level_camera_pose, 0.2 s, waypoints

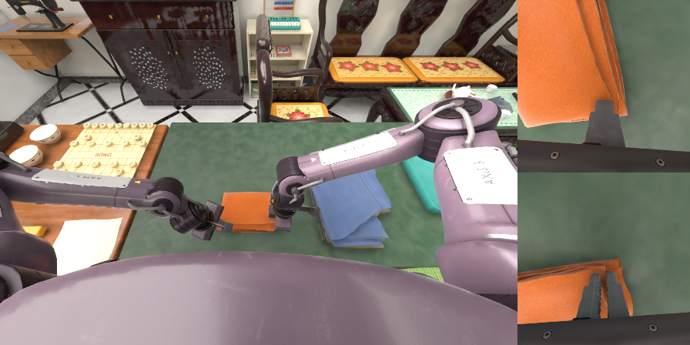R 76 626 184, -1 100 -3, -8 -3 -100, 7. L -137 626 182, 20 96 20, -36 26 -90, 0. Base. Head 2 58. Camera 1411, 0 84 54, 100 0 0
R519657296499600497492497400007 L466656295520596520464526410000 B500500500 E500500

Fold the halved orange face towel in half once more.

R519657296499600497492497400006 L466657295519596520464526410000
